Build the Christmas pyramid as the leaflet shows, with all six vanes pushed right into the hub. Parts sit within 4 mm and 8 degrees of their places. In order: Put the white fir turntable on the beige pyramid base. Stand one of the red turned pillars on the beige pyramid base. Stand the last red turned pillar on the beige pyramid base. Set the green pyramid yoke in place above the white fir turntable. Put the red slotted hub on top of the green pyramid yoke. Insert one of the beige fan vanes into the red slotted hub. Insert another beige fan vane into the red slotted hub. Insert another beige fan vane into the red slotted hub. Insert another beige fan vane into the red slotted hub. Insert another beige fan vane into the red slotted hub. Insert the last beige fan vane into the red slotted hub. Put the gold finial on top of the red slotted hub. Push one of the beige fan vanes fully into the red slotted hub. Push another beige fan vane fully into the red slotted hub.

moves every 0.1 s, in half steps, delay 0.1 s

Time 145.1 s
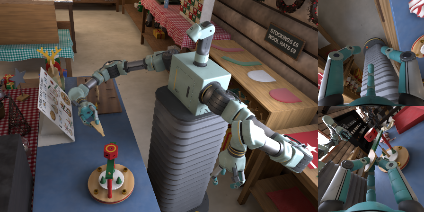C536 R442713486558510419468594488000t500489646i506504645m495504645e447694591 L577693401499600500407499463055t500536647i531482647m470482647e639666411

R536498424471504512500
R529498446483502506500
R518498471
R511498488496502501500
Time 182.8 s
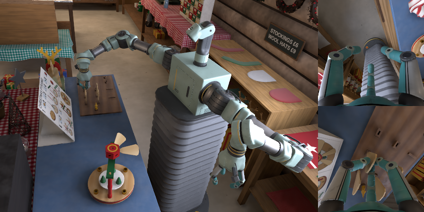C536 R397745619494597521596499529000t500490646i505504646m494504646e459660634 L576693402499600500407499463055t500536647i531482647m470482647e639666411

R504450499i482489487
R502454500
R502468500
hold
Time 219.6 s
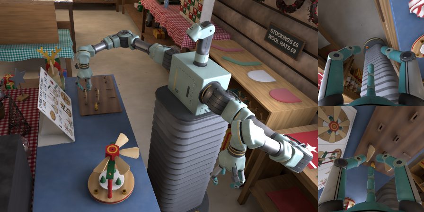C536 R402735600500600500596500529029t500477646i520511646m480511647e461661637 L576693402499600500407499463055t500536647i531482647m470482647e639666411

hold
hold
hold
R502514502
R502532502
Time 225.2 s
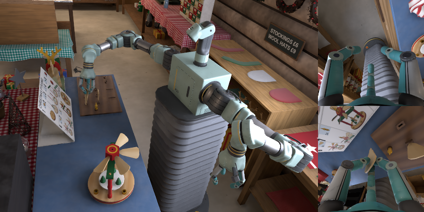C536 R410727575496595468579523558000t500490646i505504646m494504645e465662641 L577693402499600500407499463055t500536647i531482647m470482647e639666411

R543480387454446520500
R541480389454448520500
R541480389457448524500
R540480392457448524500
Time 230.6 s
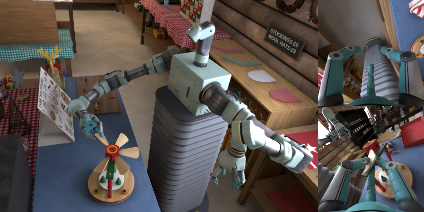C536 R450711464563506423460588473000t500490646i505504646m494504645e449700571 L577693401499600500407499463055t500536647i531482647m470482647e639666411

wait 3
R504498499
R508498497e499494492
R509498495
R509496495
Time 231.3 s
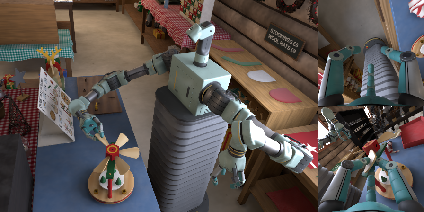C536 R451711464563505423460588473000t500490646i505504646m494504645e449700570 L577693401499600500407499463055t500536647i531482647m470482647e639666411

hold
hold
hold
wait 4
Rt500508496i491494494m509494494
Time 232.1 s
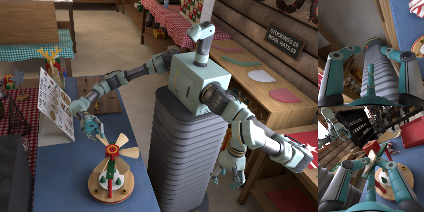C536 R452711463563506423460588473000t500490646i505504646m494504645e449700570 L577693401498600500407499463055t500536647i531482647m470482647e639666411

Rt500499500i499500500m501500500
Rt500499500i501501500m499501500
Rt500498500i502501500m498501500
Rt500497499i503502499m497501499
Rt500492500i508504500m492504500
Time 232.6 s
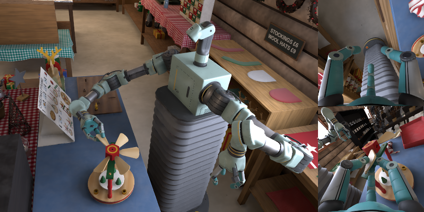C536 R452711463563506423460588473005t500487647i507505646m492506646e449700570 L577693401499600500407499463055t500536647i531482647m470482647e639666411

Ri509504501m492504501
Rt500496500m493503501
hold
Ri502501500
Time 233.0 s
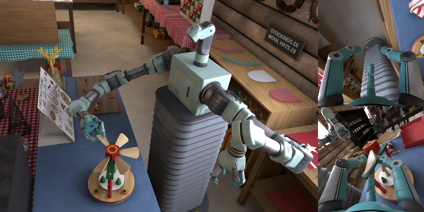C536 R452711463563506423460588473021t500480647i515509646m485510646e449700570 L577693401499600500407499463055t500536647i531482647m470482647e639666411

R509500509502502502500
R521504517506504501500m499500500
R540504527512508500500i501500500
R559502532518510498500
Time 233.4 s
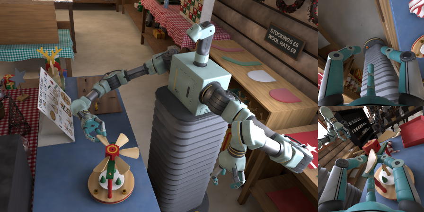C536 R453711464562507422459588475023t500480646i517510647m483510646e449700571 L577693401499600501407499463055t500536647i531482647m470482647e639666411

R575498528522512495500
R584496521525512491500
R586496506528512484500
R584494495530510480500
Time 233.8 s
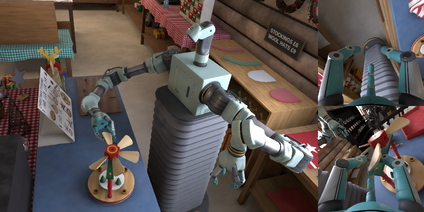C536 R464712467557515420460591489024t500480646i517510647m483510646e449700582 L577693401498600500407499463055t500536647i531482647m470482647e639666411

R579496485531510476500
R570496480529508474500
R556492494525506476500
R541484523518504481500
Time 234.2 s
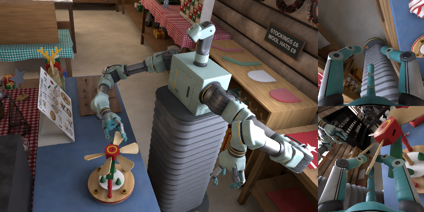C536 R476712465555521419472596505024t500480646i517510647m483510646e447696583 L577693401499600501407499463055t500536647i531482647m470482647e639666411

R528476557
R517468582e496470571
R512468587e499470579
R508474574
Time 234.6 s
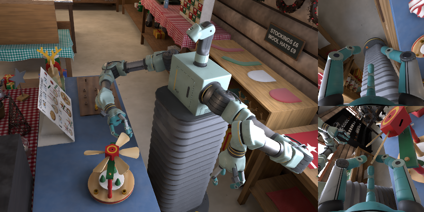C536 R480709472555522420478597512024t500480646i518511647m482510646e446691588 L576693401499600500407499463055t500536647i531482647m470482647e639666411

R505484552
hold
R502494512
hold
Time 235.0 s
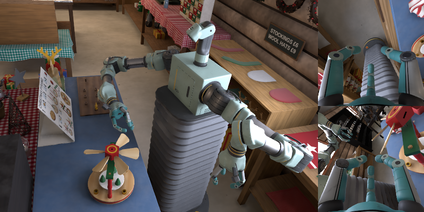C536 R481706480556522420478597512024t500480646i518510647m482510646e446688597 L577693401498600500407499463055t500536647i531482647m470482647e639666411

hold
hold
hold
hold
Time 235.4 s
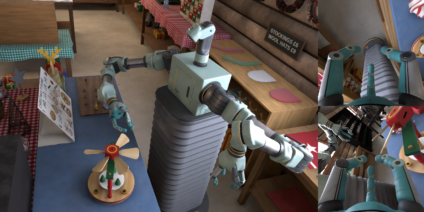C536 R481706480556522420479597512024t500480646i518510647m482510646e446688598 L577693401499600500407499463055t500536647i531482647m470482647e639666411

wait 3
R497494525504502497500t500497500i502501500m498501500
R493492549511504494500
R478494588527510490500
R463500616541516486500
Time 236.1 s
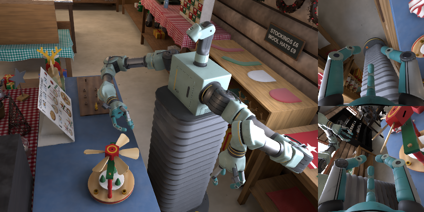C536 R480706482555523420480597513027t500478646i519511647m481511646e447687600 L577693401499600501407499463055t500536647i531482647m470482647e639666411

R449508632554522482500
R444512637560526480500
R440516633563528477500
R439518631565530477500e533420582
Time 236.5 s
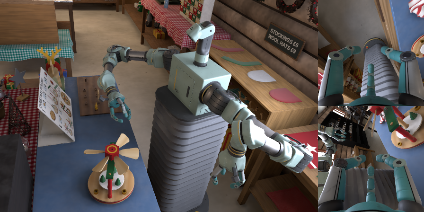C536 R474707501550538422490592538029t500477646i520511647m481511646e449675616 L577693401498600500407499463055t500536647i531482647m470482647e639666411

R437518630564532479500
R435518630564534481500
R435518630562538481500
R437520630562540483500
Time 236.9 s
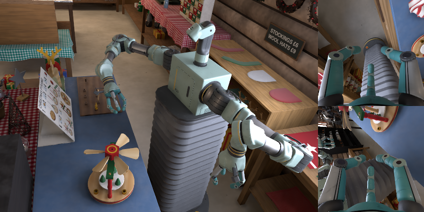C536 R464711521543557430510574567029t500477646i520511647m481511647e455664629 L577693401499600500407499463055t500536647i531482647m470482647e639666411

R437520628561544486500
R437520628559546488500
R437520628557548490500
R437520628555550492500
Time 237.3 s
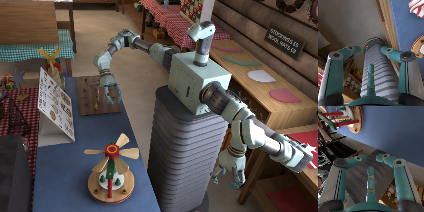C536 R454715541535574443533548582029t500477646i520511647m481511647e462659638 L577693401498600500407499463055t500536647i531482647m470482647e639666411

R437520628554552497500
R437522628552554499500e530490528
R437522628551556501500
R437522628549558503500
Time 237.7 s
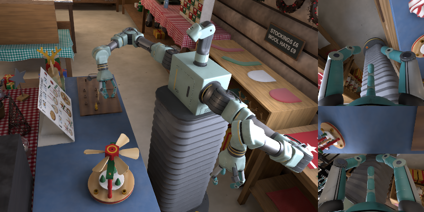C536 R444719562524588458557522579029t500477646i520511647m481511647e468658645 L576693401499600500407499463055t500536647i531482647m470482647e639666411

R437520628545558506500
R436522626544560508500
R438526624542560510500
R440532619542558510500
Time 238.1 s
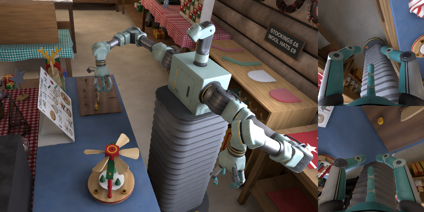C536 R434723582512596475579506561029t500477646i520511647m481511647e473658649 L576693401499600500407499463055t500536647i531482647m470482647e639666411

R446540608538552511500
R452546593534544510500
R467548567523532507500
R479542541515520506500
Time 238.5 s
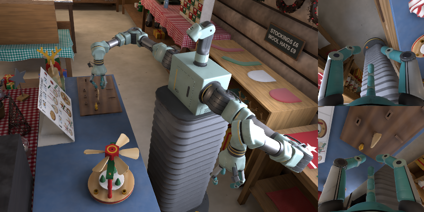C536 R425729600503600493594500535029t500477646i520511647m481511647e475660651 L576693402499600500407499463055t500536647i531482647m470482647e639666411

R493528519
R499514508
hold
hold
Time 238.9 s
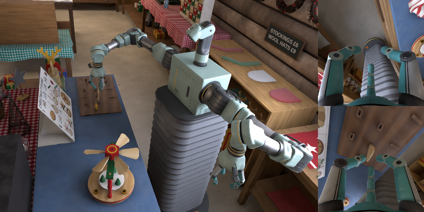C536 R422735606500600500596500527029t500477646i520511647m481511647e474661650 L576693402499600500407499463055t500536647i531482647m470482647e639666411

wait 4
R502498500
R502498498
hold
R502498498
hold
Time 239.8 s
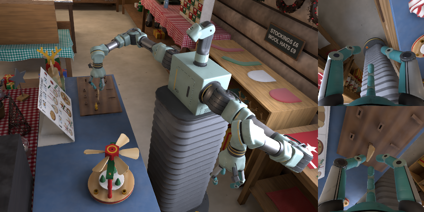C536 R422735605500600500596500527029t500477646i520511647m481511647e474661650 L576693402499600500407499463055t500536647i531482647m470482647e639666411

hold
R502514502500498500500
R502532502
R502550502
R502556502
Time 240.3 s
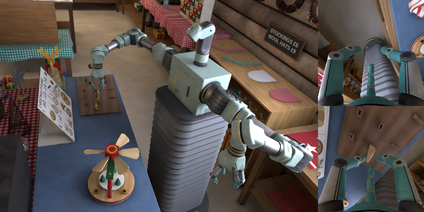C536 R422737605500600500596500527029t500477646i520511647m481511647e474661650 L576693402499600500407499463055t500536647i531482647m470482647e639666411

R500550500
R502536500500498500500e486500490
R502520500
R502508502
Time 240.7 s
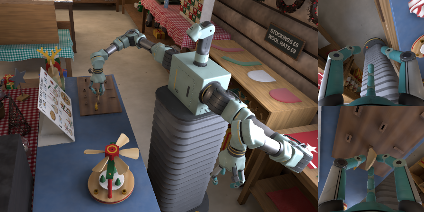C536 R422745605500600500596500528029t500477646i520511647m481511647e472662648 L576693402499600500407499463055t500536647i531482647m470482647e639666411

R502502502500500500500
hold
hold
hold
hold
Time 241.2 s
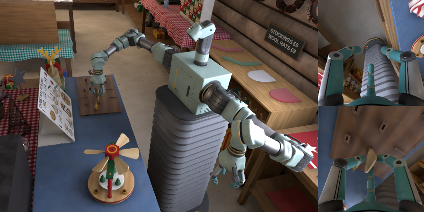C536 R422746605500600500596500528029t500477646i520511647m481511647e471662648 L576693402499600500407499463055t500536647i531482647m470482647e639666411

Rt500504500i495497500m504498500
hold
Rt500504500m504498500
Rt500504501i495497500m504498500
Rt500504501i495497500m504498500
